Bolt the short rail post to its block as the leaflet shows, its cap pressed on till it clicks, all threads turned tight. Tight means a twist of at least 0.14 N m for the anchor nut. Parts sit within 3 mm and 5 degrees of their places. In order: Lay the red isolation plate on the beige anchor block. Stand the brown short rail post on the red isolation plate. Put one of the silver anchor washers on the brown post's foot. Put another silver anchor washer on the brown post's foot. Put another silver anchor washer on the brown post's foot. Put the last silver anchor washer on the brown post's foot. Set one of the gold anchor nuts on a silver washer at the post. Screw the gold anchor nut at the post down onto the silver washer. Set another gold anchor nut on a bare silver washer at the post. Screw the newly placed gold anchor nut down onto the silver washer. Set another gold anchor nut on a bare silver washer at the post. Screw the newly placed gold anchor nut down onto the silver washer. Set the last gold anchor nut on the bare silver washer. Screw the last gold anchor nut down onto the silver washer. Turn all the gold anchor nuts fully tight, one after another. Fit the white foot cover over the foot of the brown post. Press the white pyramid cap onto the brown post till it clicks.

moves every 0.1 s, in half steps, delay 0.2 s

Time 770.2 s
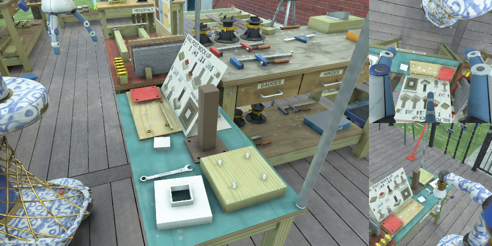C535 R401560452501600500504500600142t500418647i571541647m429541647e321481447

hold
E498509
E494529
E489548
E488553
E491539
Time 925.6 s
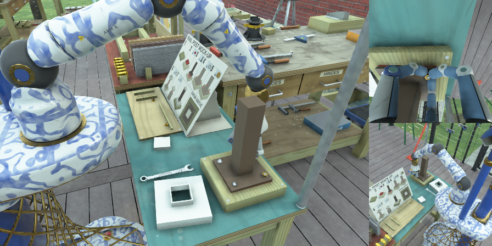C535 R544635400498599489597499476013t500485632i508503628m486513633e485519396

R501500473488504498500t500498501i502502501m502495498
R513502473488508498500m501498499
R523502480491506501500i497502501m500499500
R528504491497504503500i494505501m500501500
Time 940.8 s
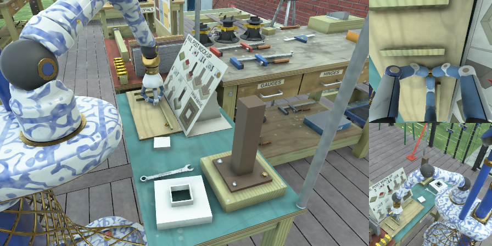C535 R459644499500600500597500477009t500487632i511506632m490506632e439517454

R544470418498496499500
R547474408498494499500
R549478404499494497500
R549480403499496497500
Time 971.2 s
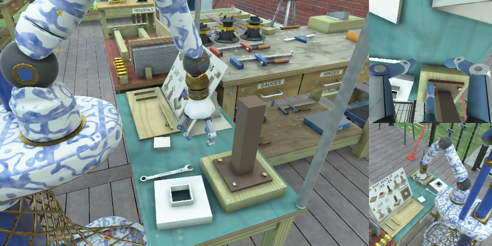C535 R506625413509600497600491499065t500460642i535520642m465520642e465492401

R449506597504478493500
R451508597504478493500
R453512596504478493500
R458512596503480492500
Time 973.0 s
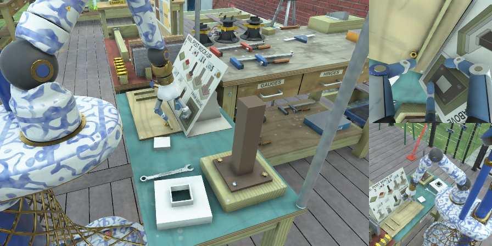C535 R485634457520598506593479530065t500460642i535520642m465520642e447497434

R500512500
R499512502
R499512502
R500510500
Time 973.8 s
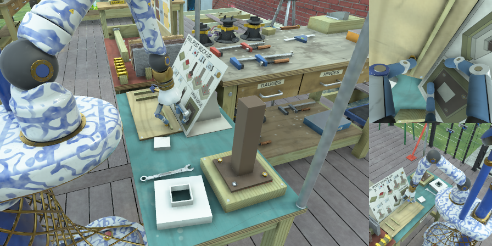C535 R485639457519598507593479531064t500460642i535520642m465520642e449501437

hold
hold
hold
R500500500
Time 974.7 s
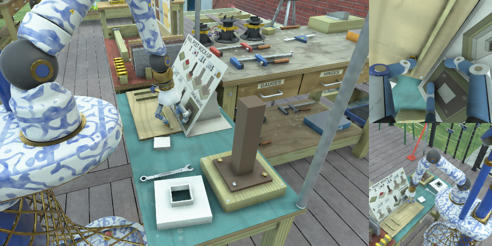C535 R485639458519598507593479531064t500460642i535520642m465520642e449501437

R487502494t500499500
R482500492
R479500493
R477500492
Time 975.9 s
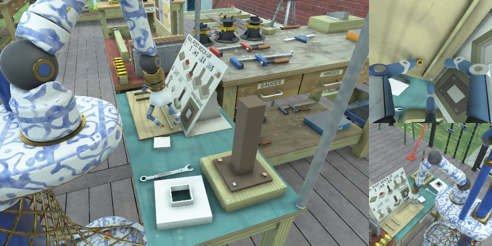C535 R478638455520598507593479531065t500460642i535520642m465520642e444499438

R498500499498490499500t500502498i497499497m502499497
R496500499496476501500t500506495i493496491m507496491
R494500498493462502500t500512491i489494491m510494491
R494502498491452503500t500510493i490494494m510494494
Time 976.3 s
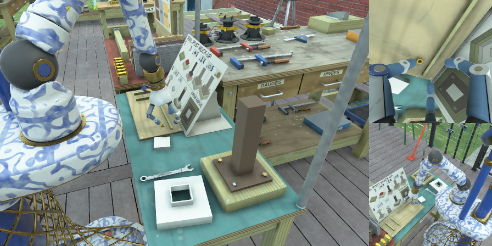C535 R478637455519598507592479533063t500460641i534519641m466520641e444498438

R492502497491444503500t500506496i491495498m509495498
R491502497490440505500t500503499i491495500m509494500
R491500497492438506500t500503499i496498500m504497500
R492502497492438504500t500505500i496498500m504498500
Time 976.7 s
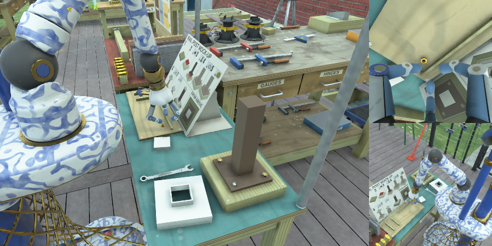C535 R476637455516599507576484563037t500472633i522513633m478513633e447498435

R492502497494438504500t500506500
R491502497494438504500m502499500
R492502497494438504500t500504500
R491502497496436505500t500501499i497498499m503498499
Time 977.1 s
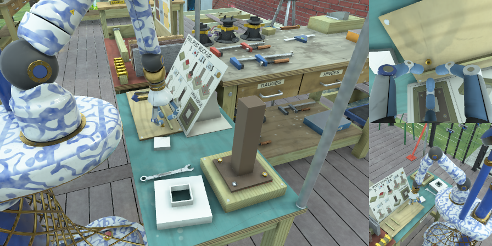C535 R474638454510599506541490591025t500477633i517510633m483510633e453498431

R491502497498438506500t500502498i495497497m505497497
R491502497498438506500t500500499i499500500m501500500
R492502499499440504500t500501501i502501501m498501501
R492502497501442504500
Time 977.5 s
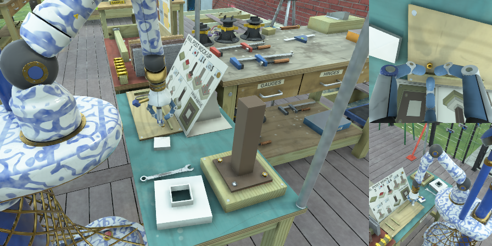C535 R472638453504600506496494600018t500481632i514508632m486508632e460499424

R492500497501452504500t500501501
R494500498501462503500
R496500499501472503500
R498500499499482502500
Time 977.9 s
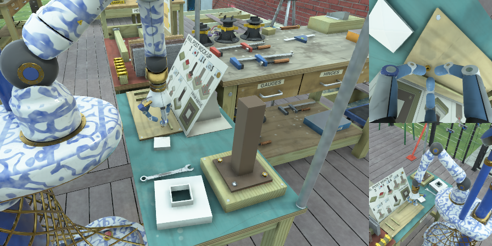C535 R470639453498600506457494590020t500482633i515509632m485509632e467502417

R500500500
R500500500500498500500
hold
hold
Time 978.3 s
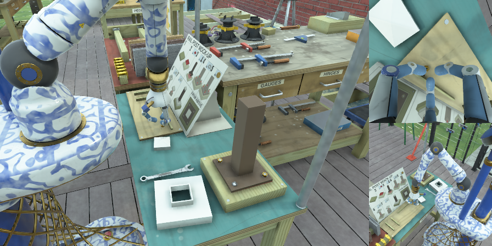C535 R470639453497600505444494583020t500482633i515509632m485509633e469503415

hold
R504486499499504497500t500495500i505503500m495503500
R511474497498510493500t500489501i510506500m490506500
R527476496495520484500t500486502i514508503m486508503
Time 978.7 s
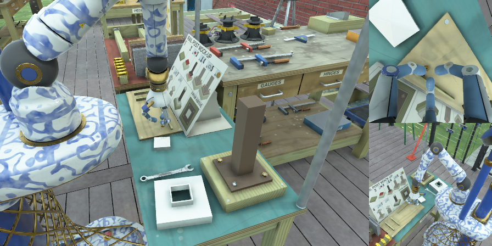C535 R470639453497600505444494583020t500482633i516509633m484509633e468502415

R542484495491528476500t500486506i515509509m485509509
R545490498489530475500t500489508
R539494498492526479500t500493506e457494547
R528496497496520482500e467498535
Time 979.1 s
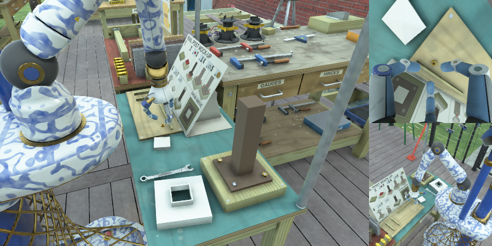C535 R475635452507600502455502589051t500467636i529517636m471517637e461498420

R518496497498512487500e475498525
R509498499498506493500e484500516
hold
hold
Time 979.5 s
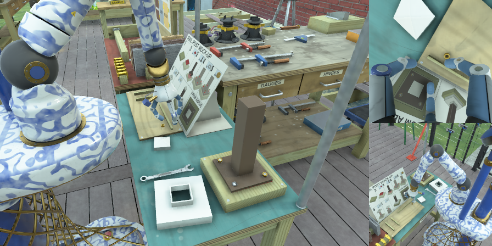C535 R482633451520598496469510595064t500461642i535520641m465520641e455497427

hold
hold
hold
R498504499
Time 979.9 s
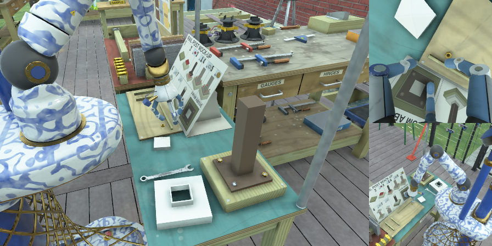C535 R482633451520598496470510595064t500460642i535520641m465520641e454497428

R498510499
R499512502
R499510502
R498510499
R498512499
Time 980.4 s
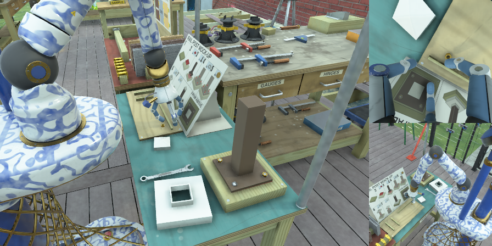C535 R482635451520598495470511595064t500460642i535520641m465520641e454498429

R500512500
R502510501
R500510500
R500512500
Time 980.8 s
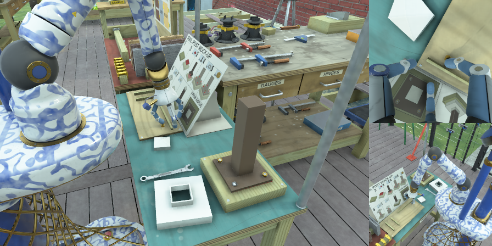C535 R482638451520598495470511595064t500460642i535520641m465520641e454500431

R500512500
R500498500
R503496499i501501502
Ri501500502
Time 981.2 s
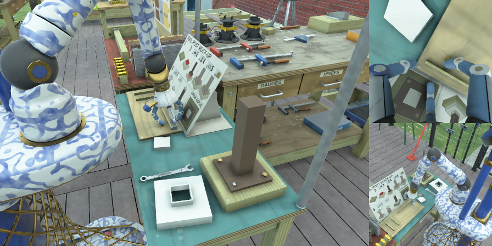C535 R482640451520598496470510595063t500460642i533519640m465520641e454501433

hold
hold
hold
hold
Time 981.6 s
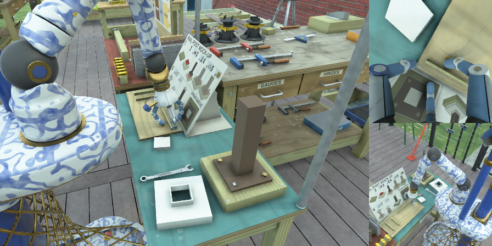C535 R482639451520598496470510595063t500460642i534520642m465520641e454501432

R497500501i502501500
R493500502
R487500502
R482500504
R477500505i502500501
R475500504
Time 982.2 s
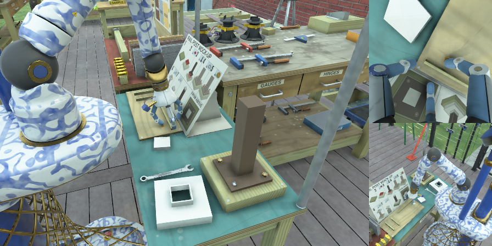C535 R481639452520598496470510595064t500460642i534520642m465520641e452501433

R476500503
R484500503
R491500503
R496494501i500501500
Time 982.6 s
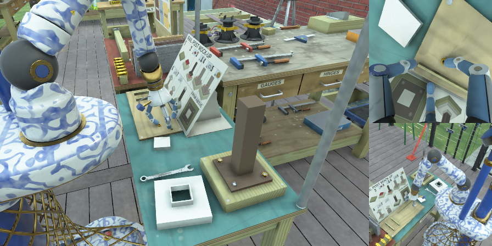C535 R475639453520598496470510595064t500460642i535519642m465520641e447500437

R498486499i499500499
R500488500
hold
R500500500
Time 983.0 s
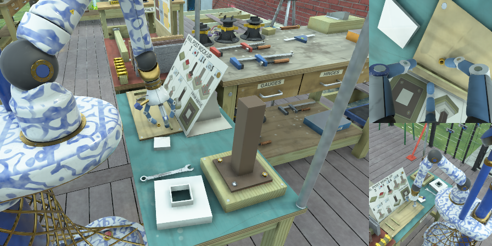C535 R474638453520598496470510595064t500460642i536520642m465520641e447499436

hold
R498500499499498502500t500502498i497499497m503498497
R489502501499490508500t500506494i492496491m508495491
R480506504501484517500t500512492i489494492m510494492
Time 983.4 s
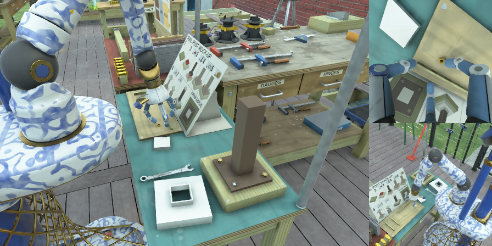C535 R474637453520598496470510595064t500460642i535520641m466520641e447498435

R473508506503478524500i490494495m509495495
R472508508504476525500i492495498m508495498
R477506507504480520500m505497499
R484504503502486513500t500503499i495497500m505497500
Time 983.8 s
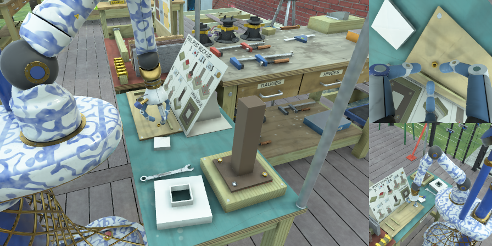C535 R469639454508600498457505590039t500472634i523513633m476514633e456500429

R491500501502492507500t500505499i495497500m504498500
Rt500506500m504498500
hold
Rt500504500
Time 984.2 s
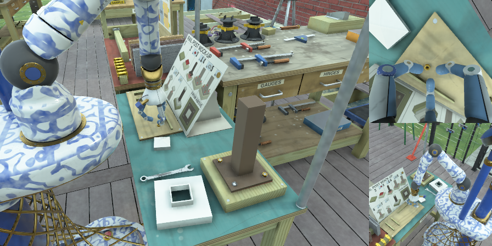C535 R466639455500600500449501586026t500476633i517510633m482510633e464502422

Rt500500499i498499499m502499499
R500500500t500502498i495498497m505497497
Rt500500499i499500500m501500500
Rt500503499i498499499m502499499
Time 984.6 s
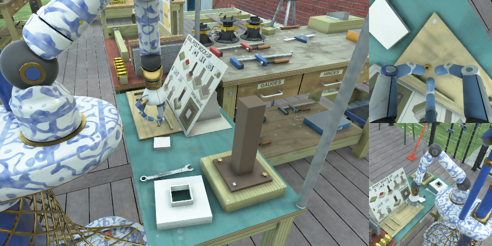C535 R466639455500600500449500586021t500480632i515508632m485509632e464502422

R502502501t500501501i503501501m498501501
R506516500500494500500t500501501m498501501
R509528497500486500500
R509528497500486500500
R507520498502490501500
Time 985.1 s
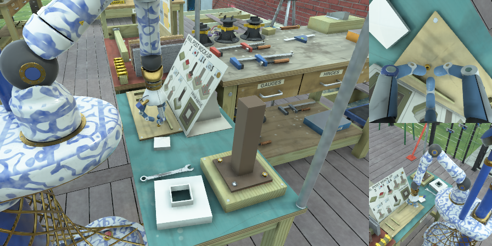C535 R467641455500600500448500585018t500482632i515508632m486508632e465503423

R504510499
hold
R500500500
hold
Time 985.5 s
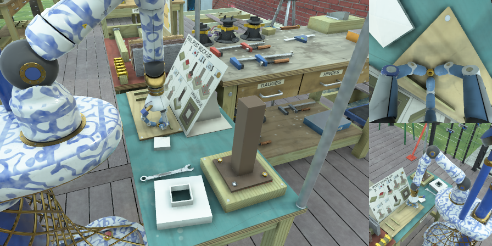C535 R468645454500600500441500581020t500482632i516509632m485509632e467507424

Rt500503500i498499500m502499500
Rt500505500i496498500m504498500
hold
Rt500504500i496498500m504497500
Rt500504500i496498500m504497500
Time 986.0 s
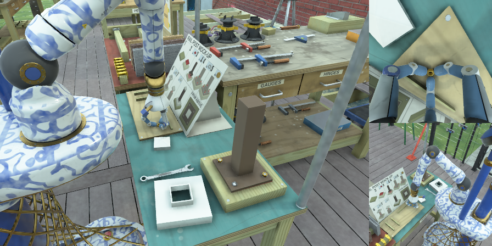C535 R468645454500600500441500581016t500485632i514508632m486508632e467507424

Rt500499500i499500500m500499500
Rt500501498i497498497m503498497
Rt500502497i496497496m504498496
Rt500504498m505498497
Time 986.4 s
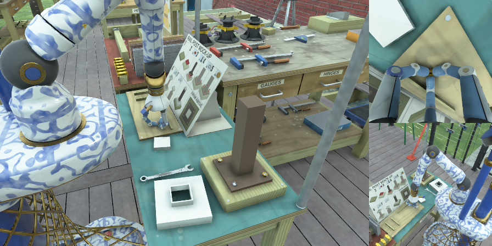C535 R468645454500600501441500581010t500487633i511507633m489506633e467507424

Rt500503499i496498498m504498498
hold
hold
R500488500
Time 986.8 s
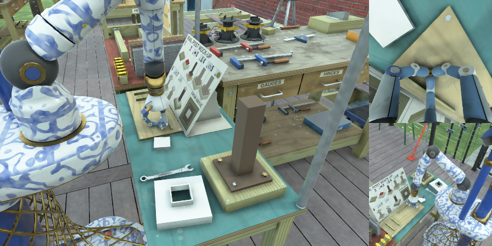C535 R468645454500600500441500581009t500488632i511506632m490506632e467507424

R502474494
R513466466500506500500
R530462436501514498500
R540468412501518498500
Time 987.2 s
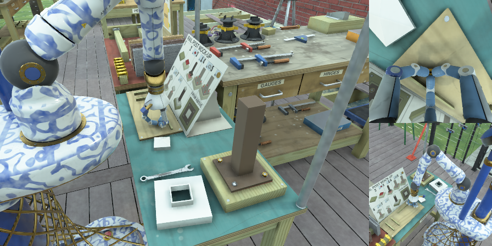C535 R469642453500600500442500581008t500488632i510506632m490506632e467503420

R545474403501520498500
R550480401502522501500
R550484401502522501500
R550488399501522498500
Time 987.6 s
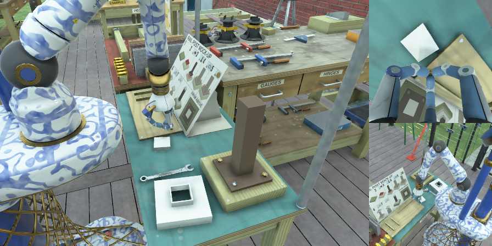C535 R476636437502600501451500587008t500488632i510506632m490506632e467497409

R550486401501522498500
R550486401501522498500
R550486399501522498500
R550488401501522498500
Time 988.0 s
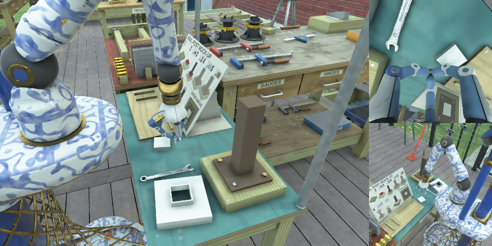C535 R488632413502600502468498595008t500488632i510506632m490506632e469494386

R552486401503522499500
R552486401503520499500
R552486399503522499500
R552488399503522499500
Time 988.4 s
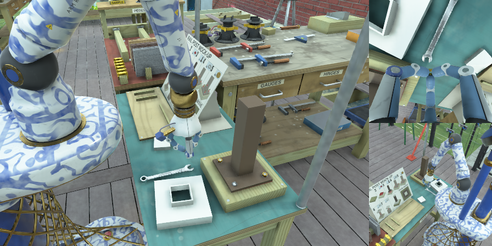C535 R497630395503600503482497598008t500488632i510506632m490506632e468494371

R556486401501522498500
R562486409501520498500
R570486422501518498500
R580488463498508499500
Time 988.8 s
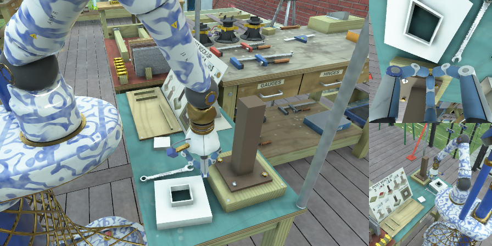C535 R508627373505600504498496600008t500488632i510506632m490506632e464497353

R582490502496500499500e531534502
R559502524496496499500
R530516523
R510518514
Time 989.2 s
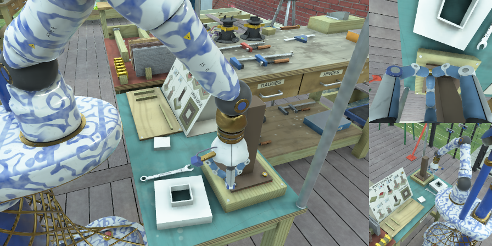C535 R526624364505600503504496600008t500488632i510506632m490506632e468505348

R503514509
hold
hold
hold
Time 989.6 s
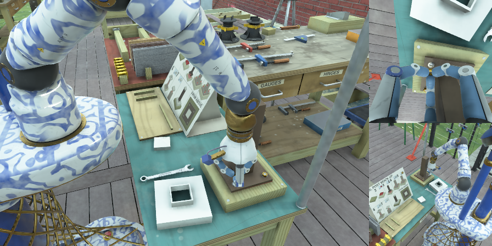C535 R528628367505600503503497600008t500488632i510506632m490506632e471507349

R500500500
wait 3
R500502500i497497498
R500506500
R500510500
R500512500
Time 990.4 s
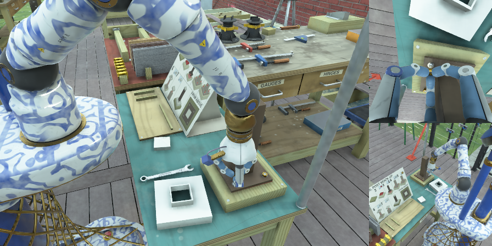C535 R528628367506600503503497600008t500488632i510506632m490506632e471507349

R500512500
R500510500
R499510502
R499512502
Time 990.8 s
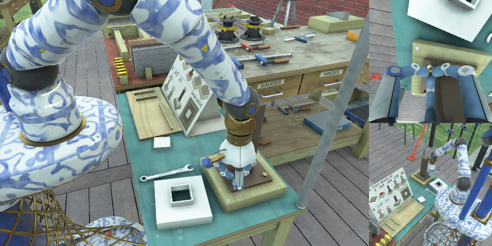C535 R528631367506600503503497600008t500488632i511506632m490506632e472508349

R500512500
R501510498t500503498i496498497m504497497
R500498500
R500498500
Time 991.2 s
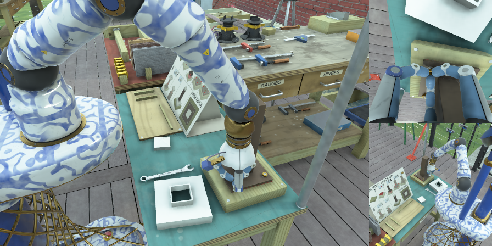C535 R528633367506600503503497600008t500488632i510505632m490506632e473510350

hold
hold
hold
hold
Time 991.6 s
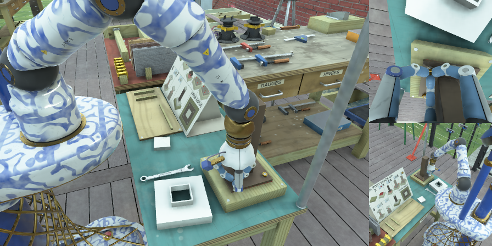C535 R528632367506600503503497600008t500488632i510506632m490506632e473510350

R501500498509526499500
R501500496517556499500
R501500496518580502500
R501500498515594507500
R501500498511602510500
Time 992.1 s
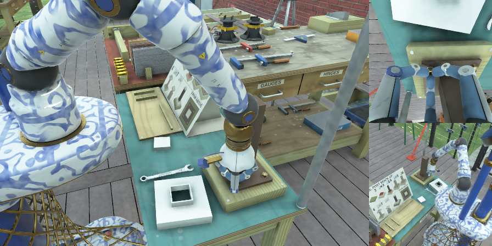C535 R528633367507599509529489595008t500489631i511506632m490506632e472510348

R501500498507598511500t500502500i495497497m505497497
R501496498504562506500
R501494498501524503500m504497497
hold
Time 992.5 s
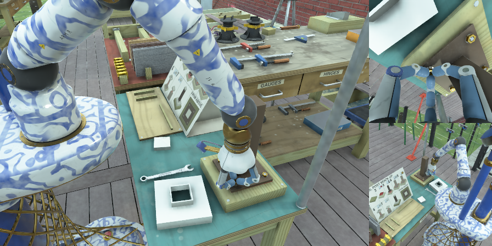C535 R528632367509599511583486555008t500489632i511506633m490506632e472507352

R500496500
hold
Rt500503498m502499500
Rt500503498i497499499
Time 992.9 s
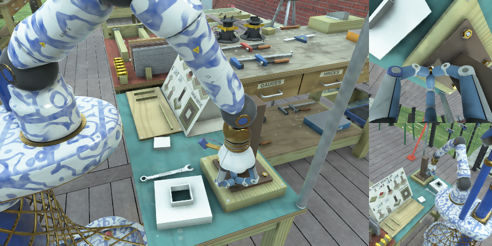C535 R528632367509599511585486550003t500489633i509505631m493504630e472506354

hold
R500496500t500502501i499500502m500500503
Rt500504501i498499502m502499502
Ri497498502
Rt500502499i498499499m501499500
